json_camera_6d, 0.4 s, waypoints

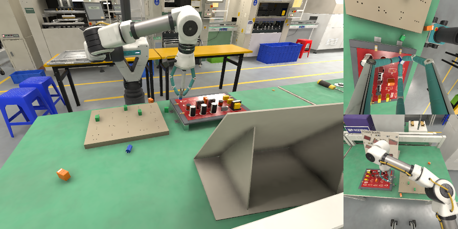R 40 -91 771, -6 69 72, 6 -72 69, 12, tips 0 -11 199, 12 5 199, -13 5 199. Base. Camera 398, 0 -85 -53
{"arm": {"position": [0.040, -0.091, 0.771], "rotation": [-0.997, -0.082, -0.001, 0.058, -0.718, 0.694], "gripper": 0.012, "thumb": [0.000, -0.011, 0.199], "index": [0.012, 0.005, 0.199], "middle": [-0.013, 0.005, 0.199]}, "base": [0.000, 0.000, 0.000]}

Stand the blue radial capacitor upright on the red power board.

{"arm": {"position": [0.053, -0.097, 0.806], "rotation": [-0.964, 0.157, -0.217, -0.261, -0.728, 0.634], "gripper": 0.000, "thumb": [0.000, -0.011, 0.199], "index": [0.003, 0.003, 0.197], "middle": [-0.004, 0.004, 0.197]}, "base": [0.000, 0.000, 0.000]}
